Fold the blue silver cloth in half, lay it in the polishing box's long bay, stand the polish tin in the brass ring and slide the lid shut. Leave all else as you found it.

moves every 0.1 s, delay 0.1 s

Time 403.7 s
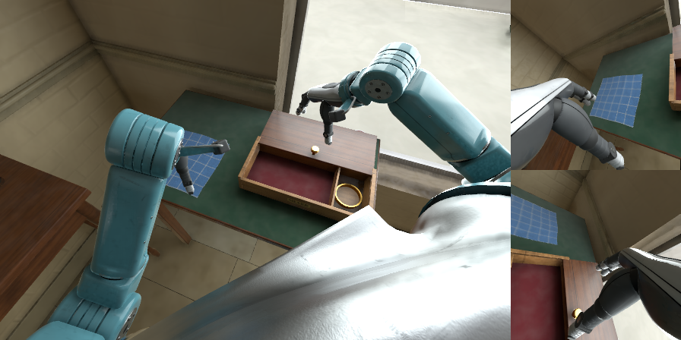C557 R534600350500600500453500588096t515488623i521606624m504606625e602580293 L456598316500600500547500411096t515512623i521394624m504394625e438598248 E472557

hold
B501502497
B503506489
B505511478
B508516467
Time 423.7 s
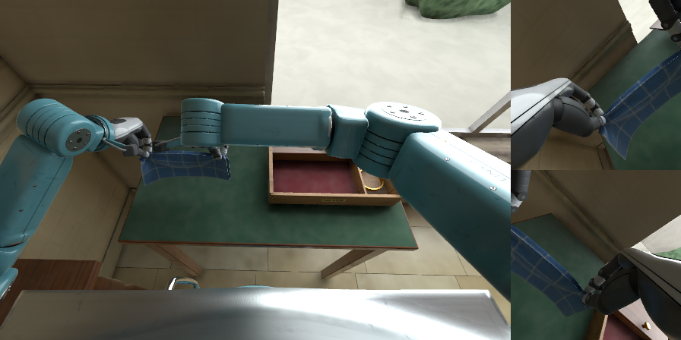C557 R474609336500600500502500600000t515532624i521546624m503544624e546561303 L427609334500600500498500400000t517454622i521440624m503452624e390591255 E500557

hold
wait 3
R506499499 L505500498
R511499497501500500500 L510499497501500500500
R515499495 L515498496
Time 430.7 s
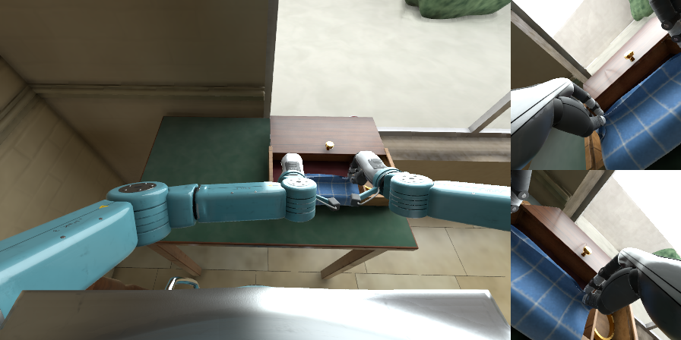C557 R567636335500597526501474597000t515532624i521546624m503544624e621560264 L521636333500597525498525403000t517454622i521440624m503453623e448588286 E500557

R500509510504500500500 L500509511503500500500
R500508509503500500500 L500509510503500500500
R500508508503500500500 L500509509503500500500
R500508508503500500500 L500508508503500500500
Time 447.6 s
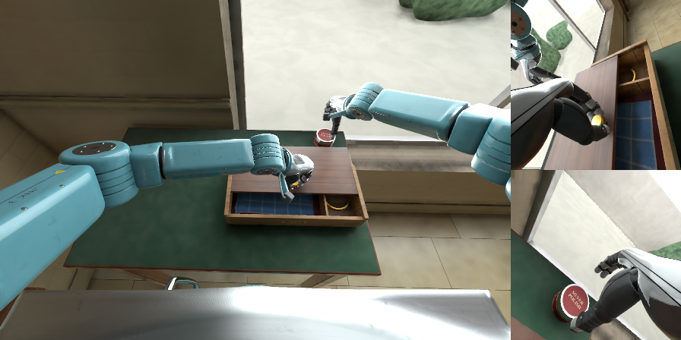C557 R560634385500600507501493600088t515495624i521599625m504599625e590559297 L525636327500600500417500444018t515469624i521438626m504436625e434575297 E500557

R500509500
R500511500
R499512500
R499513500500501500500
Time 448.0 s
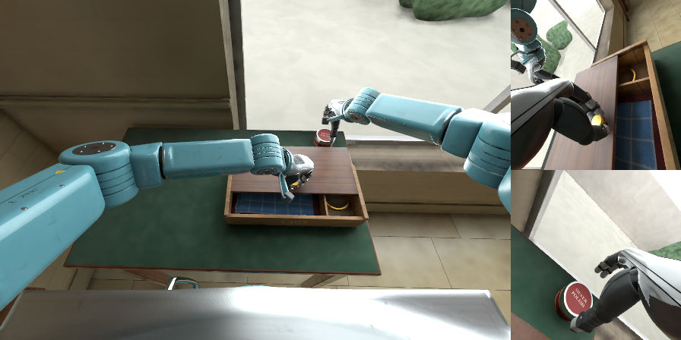C557 R560638385500600507501493600088t515495624i521599625m504599625e588561297 L525636327500600500417500444018t515469624i521438626m504436625e434575297 E500557

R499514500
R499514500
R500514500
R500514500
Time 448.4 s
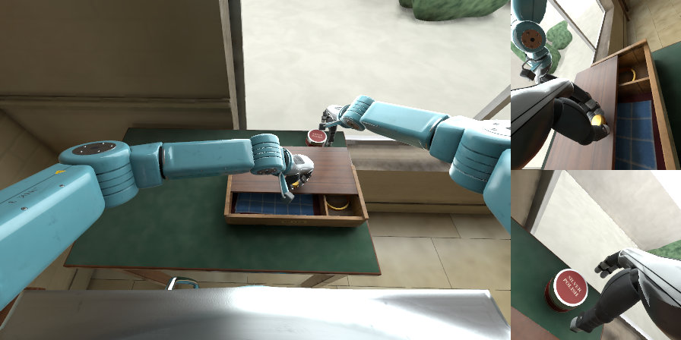C557 R560643385500600507502493600088t515495624i521599625m504599625e585564297 L525636327500600500417500444018t515469624i521438626m504436625e434575297 E500557

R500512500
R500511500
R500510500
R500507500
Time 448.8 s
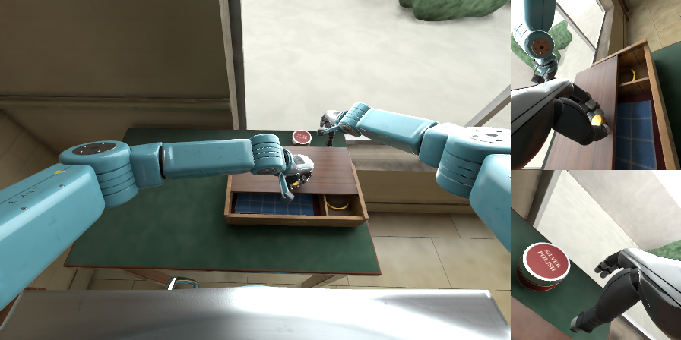C557 R560649385500600507502493600088t515495624i521599625m504599625e581567297 L525636327500600500417500444018t515469624i521438626m504436625e434575297 E500557

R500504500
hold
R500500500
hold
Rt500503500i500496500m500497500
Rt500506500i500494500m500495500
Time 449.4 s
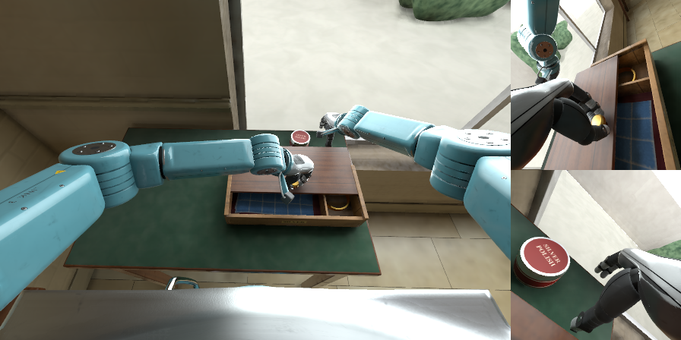C557 R560650385500600507502493600088t515495624i521599625m504598625e579569297 L525636327500600500417500444018t515469624i521438626m504436625e434575297 E500557

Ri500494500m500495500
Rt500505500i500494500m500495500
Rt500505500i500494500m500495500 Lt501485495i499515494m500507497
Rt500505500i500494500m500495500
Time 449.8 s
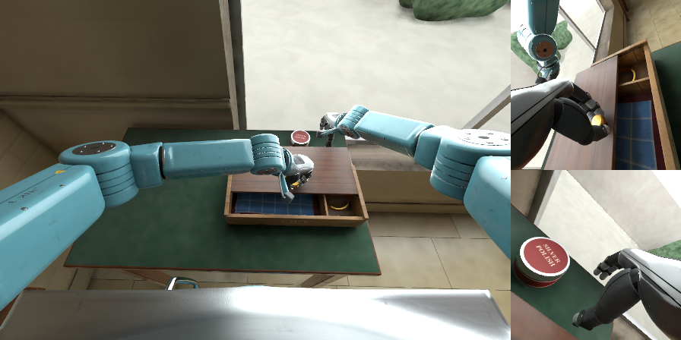C557 R560650385500600507502493600074t515502624i521591625m504592625e579569297 L525636327500600500417500444018t515469624i521438626m504436625e434575297 E500557

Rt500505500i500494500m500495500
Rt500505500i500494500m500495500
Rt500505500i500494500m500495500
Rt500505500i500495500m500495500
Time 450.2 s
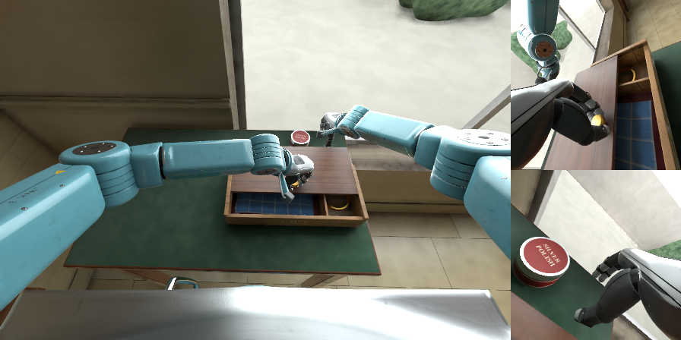C557 R560650385500600507502493600062t515508624i521583625m504586625e579569297 L525636327500600500417500444017t515470624i521438626m503436625e434575297 E500557

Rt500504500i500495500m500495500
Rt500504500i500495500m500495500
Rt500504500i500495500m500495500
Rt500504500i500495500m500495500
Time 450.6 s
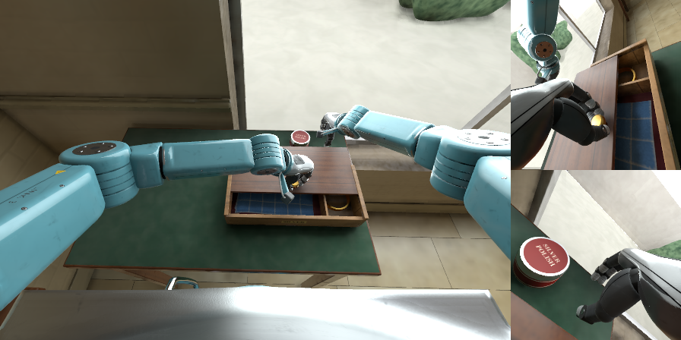C557 R560650385500600507502493600051t515513624i521577625m504580625e579569297 L525636327500600500417500444017t515470624i521438626m503436625e434575297 E500557

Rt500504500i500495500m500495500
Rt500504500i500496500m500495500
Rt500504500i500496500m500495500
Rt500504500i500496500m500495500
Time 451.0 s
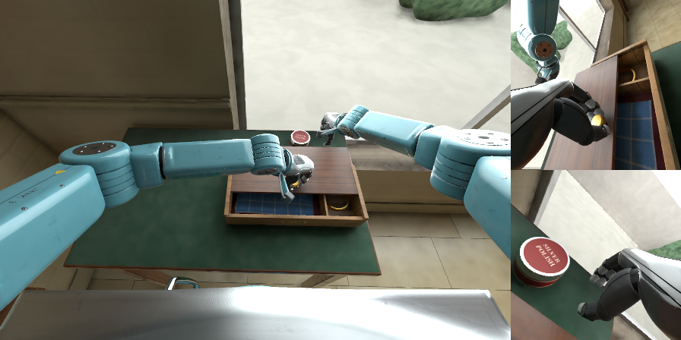C557 R560650385500600507502493600041t515517624i521572625m504574625e579569297 L525636327500600500417500444017t515470624i521438626m503436625e434575297 E500557

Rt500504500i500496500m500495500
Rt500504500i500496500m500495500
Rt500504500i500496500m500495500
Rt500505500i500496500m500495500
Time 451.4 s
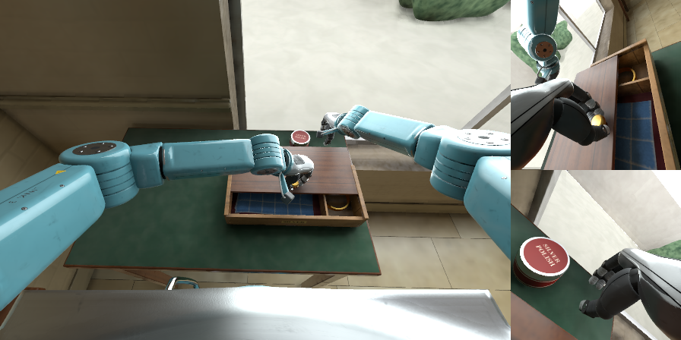C557 R560650385500600507502493600031t515522624i521567625m504568625e579569297 L525636327500600500417500444017t515470624i521438626m503436625e434575297 E500557

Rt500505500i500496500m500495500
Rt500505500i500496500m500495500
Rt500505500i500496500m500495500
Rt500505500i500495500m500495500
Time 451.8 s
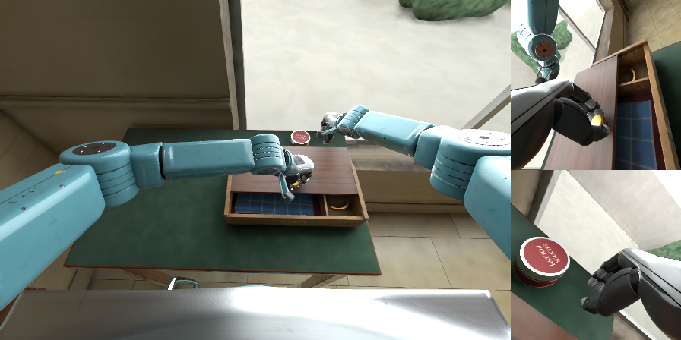C557 R560650385500600507502493600020t515527624i521562625m504562625e579569297 L525636327500600500417500444017t515470624i521438626m503436625e434575297 E500557

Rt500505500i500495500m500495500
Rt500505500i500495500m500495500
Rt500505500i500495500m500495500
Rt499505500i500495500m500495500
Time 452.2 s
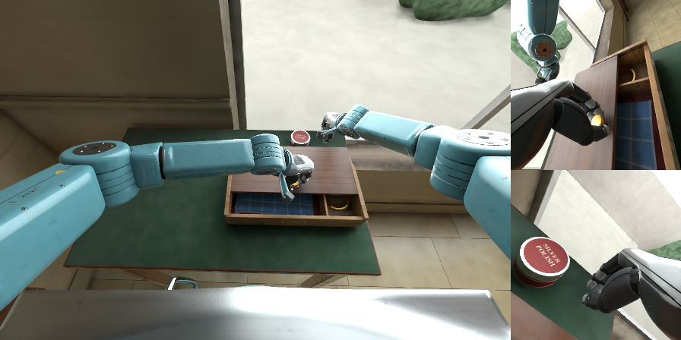C557 R560650385500600507502493600008t516533624i521556625m504556625e579569297 L525636327500600500417500444017t515470624i521438626m503436625e434575297 E500557

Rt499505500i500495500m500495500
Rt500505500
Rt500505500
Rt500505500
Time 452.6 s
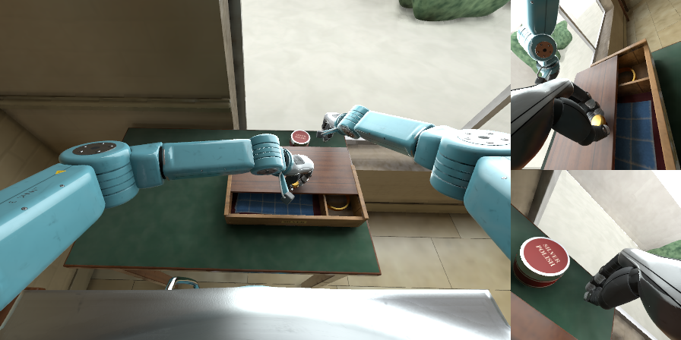C557 R560650385500600507502493600000t515538625i521551626m504551625e579569297 L525636327500600500417500444017t515470624i521438626m503436625e434575297 E500557

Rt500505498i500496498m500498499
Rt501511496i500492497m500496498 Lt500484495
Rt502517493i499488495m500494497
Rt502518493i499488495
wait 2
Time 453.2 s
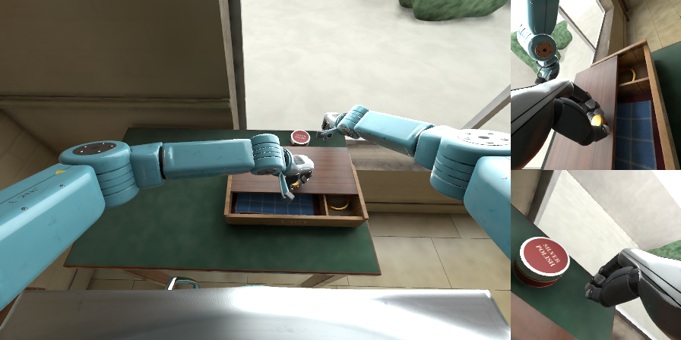C557 R560650385500600507502493600000t514543624i522550625m504548624e579569297 L525636327500600500417500444017t515470624i521438626m503436625e434575297 E500557

R500498500t502510496i499493497m500501500
R500495500t501488502i500512502m499517503
R499493500499500500500t501466502i500536502m499537503
R497493500t500458501i501538501m500543500
R498493500t500464499i499529499m501531498
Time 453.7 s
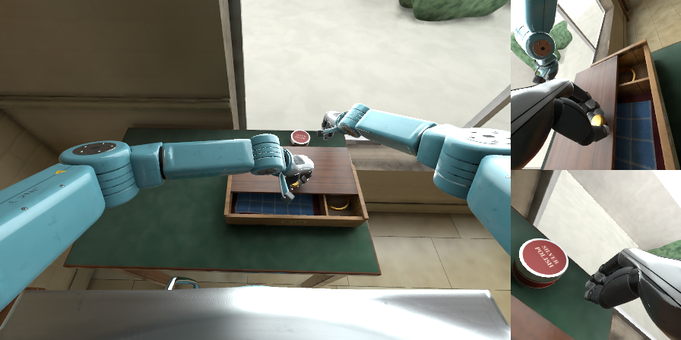C557 R560649385500600507502493600013t515534625i522561627m503564627e580568297 L525636327500600500417500444017t515470624i521438626m503436625e434575297 E500557

R498493499i499518497m501516497e504492502
R497492499m501506499e504492502
R494492500499499500500i499506499
R493493500
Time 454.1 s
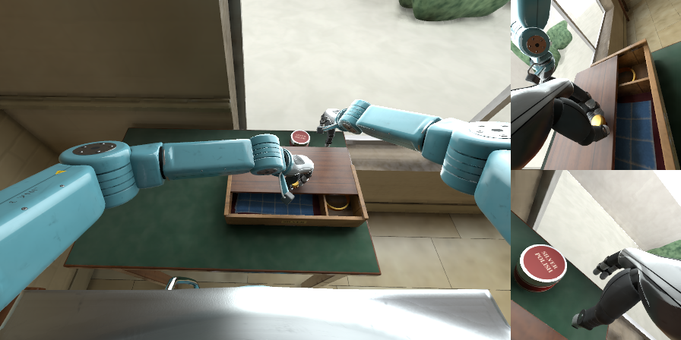C557 R559646385500600506502494600080t515499624i522594625m504595625e582565298 L525636327500600500417500444017t515470624i521438626m503436625e434575297 E500557

R492495500499500500500
R487496499
R481496499
R475497498499500500500 L499499501
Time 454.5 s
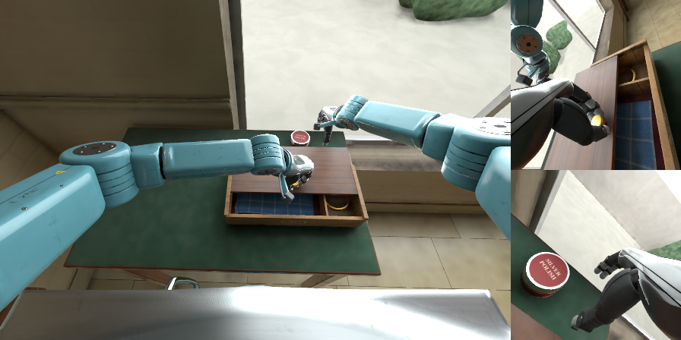C557 R555644385500600505502495600083t515498624i521596625m504596625e581564298 L525636327500600500417500444017t515470624i521438626m503436625e434575297 E500557

R472497498
R473498498499500500500
R477499498
R480502498499500500500
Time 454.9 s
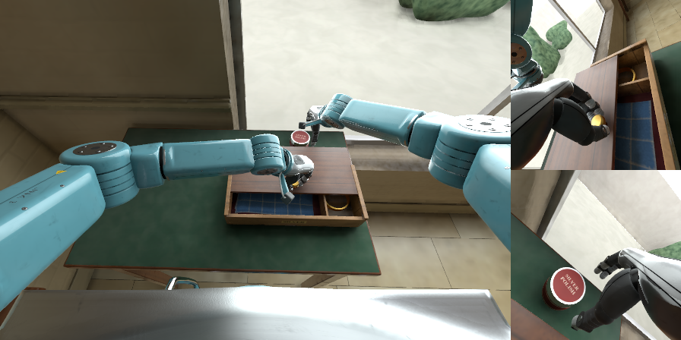C557 R544642384500600504502496600083t515498624i521596625m504596625e577564300 L525636327500600500417500444017t515470624i521438626m503436625e435575297 E500557

R483504498
R488506499
R493507499
R498508500
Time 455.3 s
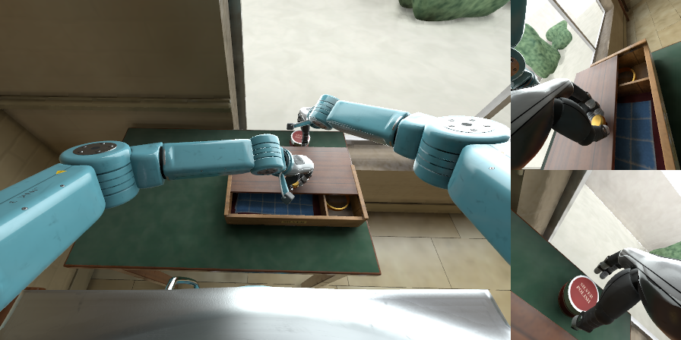C557 R537644383500600503502497600083t515498624i521596625m504596625e572566301 L525636327500600500417500444017t515470624i521438626m503436625e435575297 E500557

R499508500
R500508501
R501508500
R500508500
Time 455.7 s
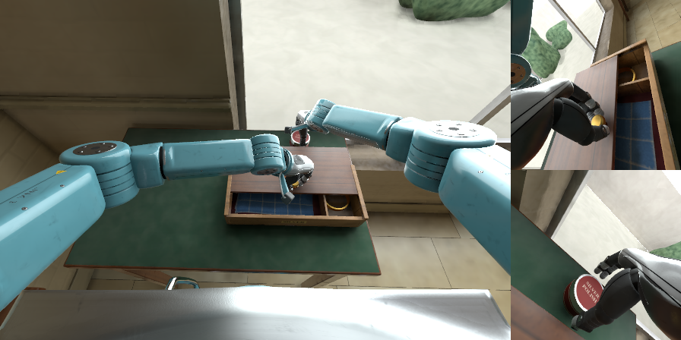C557 R537647383500600503502497600083t515498624i521596625m504596625e569568300 L525636327500600500417500444017t515470624i521438626m503436625e435575297 E500557

R499507500
R499506500
R500506500
hold
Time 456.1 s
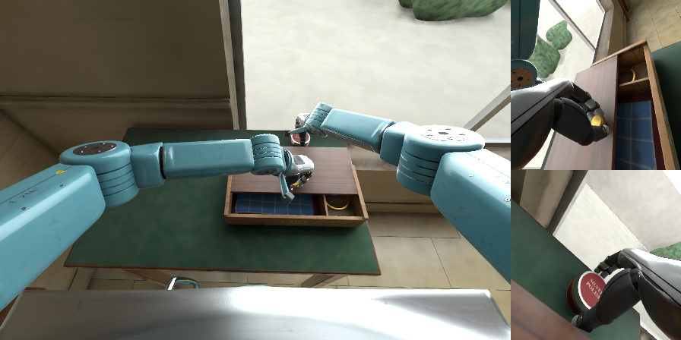C557 R537650383500600503502497600083t515498624i521596625m504596625e566570300 L525636327500600500417500444017t515470624i521438626m503436625e435575297 E500557

hold
hold
Rt500504500i500496500m500497500
Rt500506500i500494500m500495500
Rt500506500m500495500
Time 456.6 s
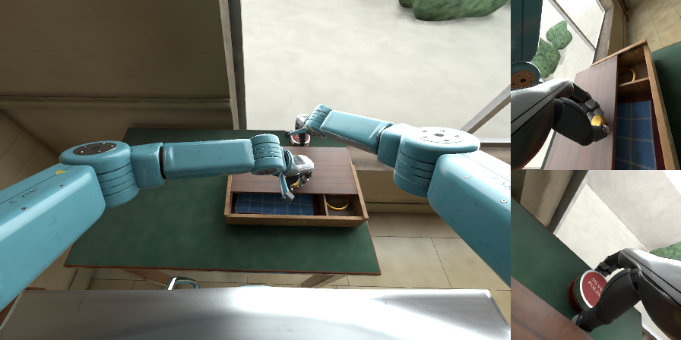C557 R537651383500600503502497600080t515499624i521594625m504595625e565570300 L525636327500600500417500444017t515470624i521438626m503436625e435575297 E500557

Rt500506500i500494500m500495500
Rt500505500i500495500m500495500
Rt500504500i500497500m500499500
Rt500506500i500496500m500499500
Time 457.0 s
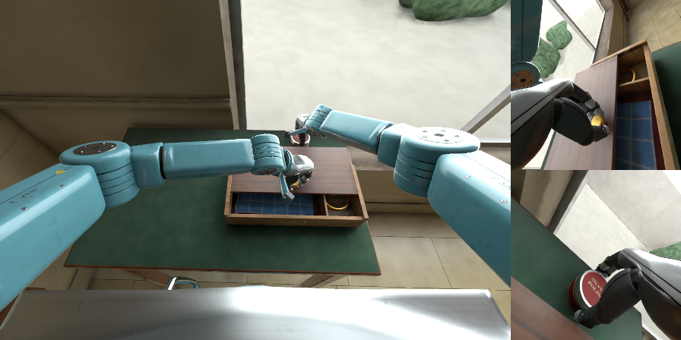C557 R537651383500600503502497600067t515506624i521588625m504588625e566570300 L525636327500600500417500444017t515470624i521438626m503436625e435575297 E500557

Rt500501500i500499500m500498500
Ri500499500
Rt500499500i500499500
Ri500498500
hold
hold
Rm500498500
Ri500498501
Rt499501501
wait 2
Rt500501500i500501500
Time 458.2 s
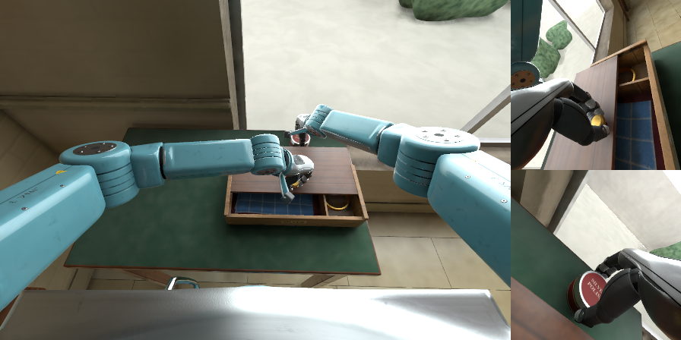C557 R537651383500600503502497600065t515506625i521586626m504586625e565570300 L525636327500600500417500444017t515470624i521438626m503436625e435575297 E500557

Rt501505500i500499500m500498500
Rt501506500
Ri500498500
Rt500504500
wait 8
Rt500506500i500497500m500497500
Rt500508500i500496500
hold
Ri500495500m500496500
hold
Rt500508499
R500499500
R500497500
R500495500t500506500i500498500m500497500
R499495500t500504500i500499499m500498499
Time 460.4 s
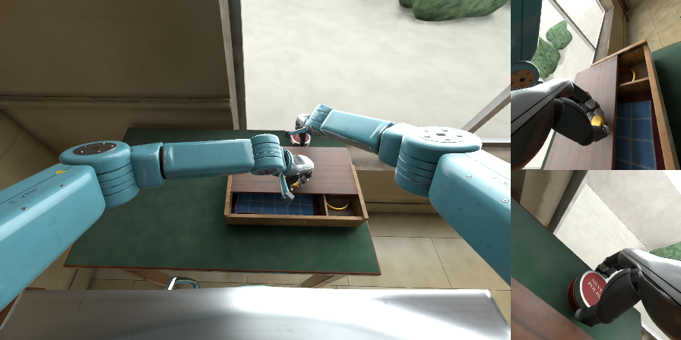C557 R537651383500600503502497600062t515508624i521585626m504586626e566570300 L525636327500600500417500444017t515470624i521438626m503436625e435575297 E500557

R499495500t500502500
R500495500t500502500i500500499m500499499
R501495500t500501500m500499500
Ri500501500
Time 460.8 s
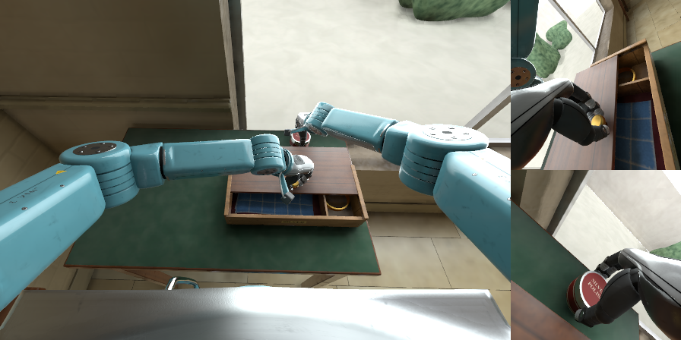C557 R537649383500600503502497600064t515507624i521586625m504586625e568569300 L525636327500600500417500444017t515470624i521438626m503436625e435575297 E500557

Rt500501500
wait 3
Rt500500501
hold
hold
Rt500503500i500499501
Rt501507500i500496501m500497500
R500501500t501510499i499495500m500496499
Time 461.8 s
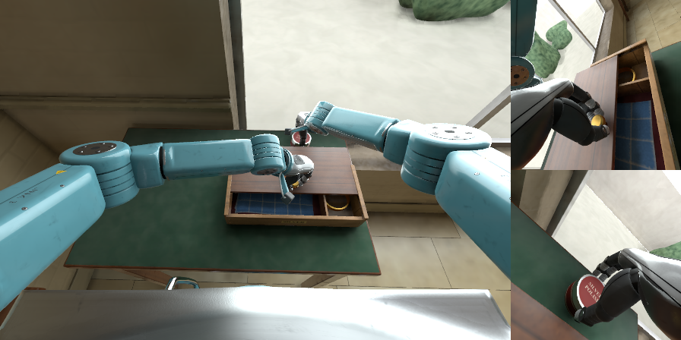C557 R537648383500600503502497600064t515507625i521587625m504586625e568569300 L525636327500600500417500444017t515470624i521438626m503436625e435575297 E500557

R500503500
R500506500i500496500m500496500
R500507499t500506500i500498500m500497500
R501508499499500500500t500504500i500499500m500498500
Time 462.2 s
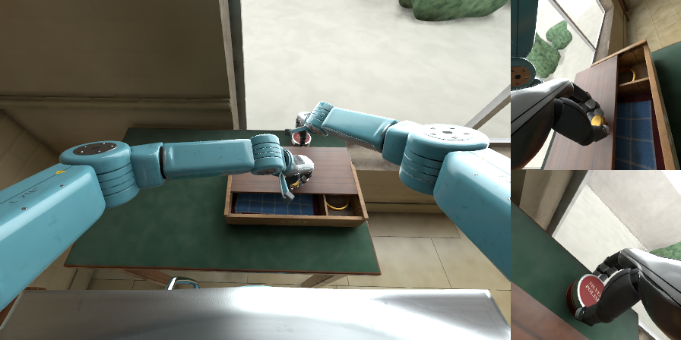C557 R537649383500600503502497600061t515509624i521585625m504586625e567569300 L525636327500600500417500444017t515470624i521438626m503436625e435575297 E500557

R502508499t500502500i500501500
Rt499502500m500498500
Rt499501500
Rm500498500
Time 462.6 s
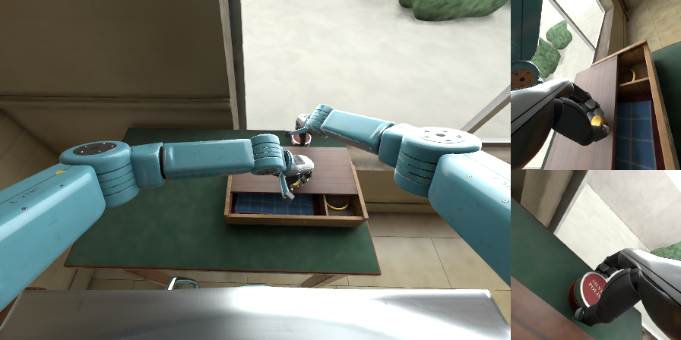C557 R537651383500600502502498600063t515508624i521586625m504586625e566570300 L525636327500600500417500444017t515470624i521438626m503436625e435575297 E500557

Rt499500500
Rt499502500
Rt499506500i500496500m500496500
Rt500511500i500494500m500495500
hold
Rt500511500i500494500m500494500
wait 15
R499499500
R499497500e501495502
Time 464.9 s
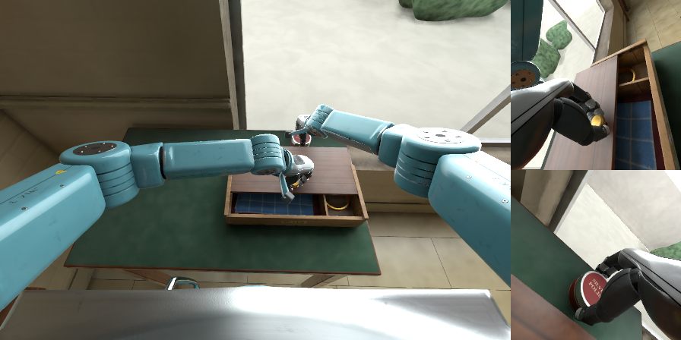C557 R537651383500600502502498600062t515509625i522585625m504586626e566570299 L525636327500600500417500444017t515470624i521438626m503436625e435575297 E500557

R499495501
R500493501
R500493500
R500492500
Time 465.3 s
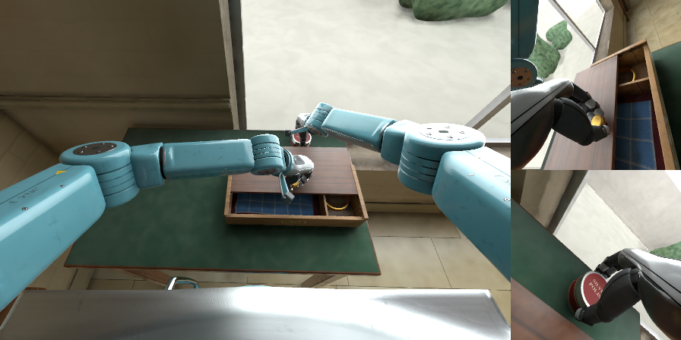C557 R537650383500600502502498600062t515509625i522585625m504586626e567569300 L525636327500600500417500444017t515470624i521438626m503436625e435575297 E500557

R500492500
R500493500
R499494500
R499495500
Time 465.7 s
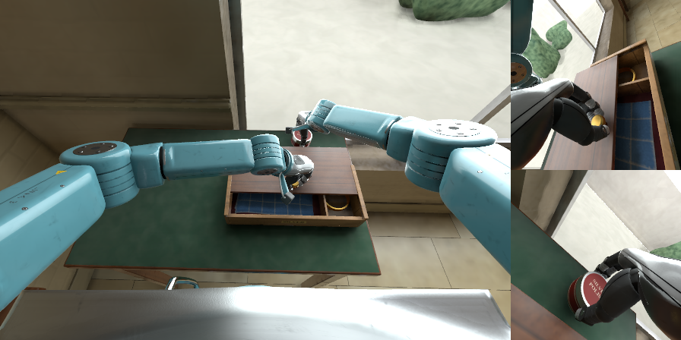C557 R537647383500600502502498600062t515509625i522585625m504586626e569567300 L525636327500600500417500444017t515470624i521438626m503436625e435575297 E500557

hold
hold
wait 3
R500496500
R500493500
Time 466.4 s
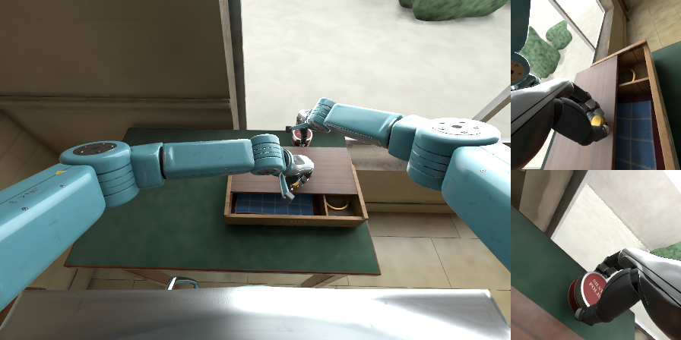C557 R537646383500600502502498600062t515509625i522585625m504586626e570567301 L525636327500600500417500444017t515470624i521438626m503436625e435575297 E500557

R500490500t499511499i499494500m501494499
R499489500
R500488500
R501488500
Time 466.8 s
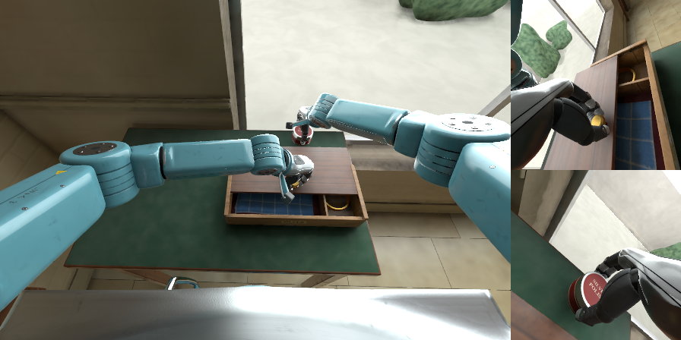C557 R537642383500600502502498600062t514508625i521585626m504586626e572565301 L525636327500600500417500444017t515470624i521438626m503436625e435575297 E500557

R500487500
R500487500
R502487499501500500500
R502487499
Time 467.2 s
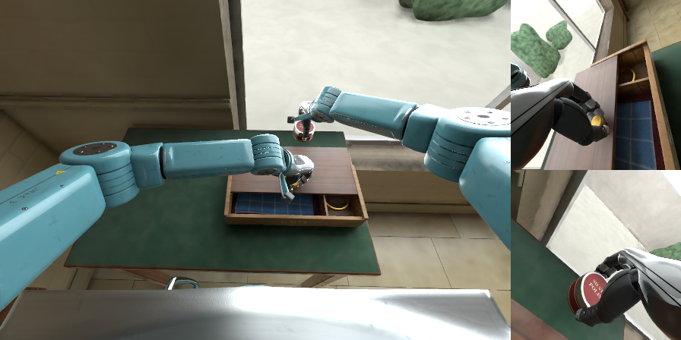C557 R537637383500600502502498600062t514508624i521585626m504586626e575562301 L525636327500600500417500444017t515470624i521438626m503436625e435575297 E500557

R501488499
R501489499t501511500i500495500e505491502
R501490499
R503490499
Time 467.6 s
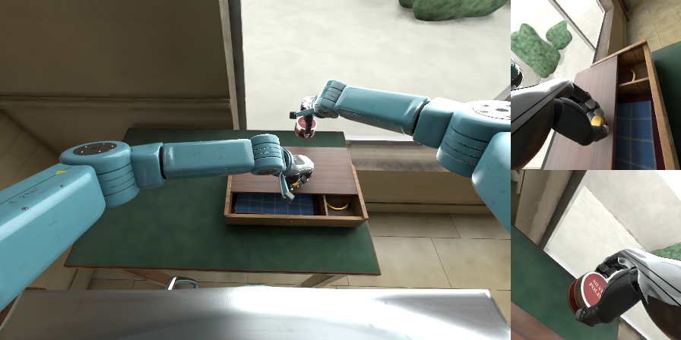C557 R538632383500600503502497600062t514508625i521585626m504586626e578559301 L525636327500600500417500444017t515470624i521438626m503436625e435575297 E500557

R507492496501500499500 L499499502
R512492494 L499499504
R520492490501500500500 L499499506
R525492487 L499500507
